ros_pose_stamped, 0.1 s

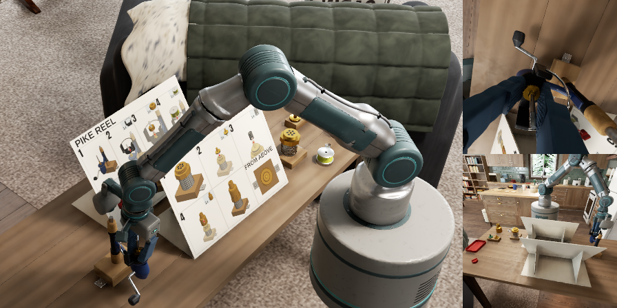R 390 511 145, 11 2 -99, 99 13 11, 23. Base. Camera -522 1134 1410, 52 -55 -66, -70 -71 3
pose: {position: {x: 0.3896, y: 0.5107, z: 0.1449}, orientation: {x: 0.659, y: 0.750, z: 0.043, w: 0.036}}
gripper: {position: 0.0235}
base: {forward: 0.0000, left: 0.0000, turn_left: 0.000}

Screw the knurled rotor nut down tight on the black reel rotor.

pose: {position: {x: 0.3887, y: 0.5071, z: 0.1443}, orientation: {x: 0.752, y: 0.657, z: 0.037, w: 0.041}}
gripper: {position: 0.0385}
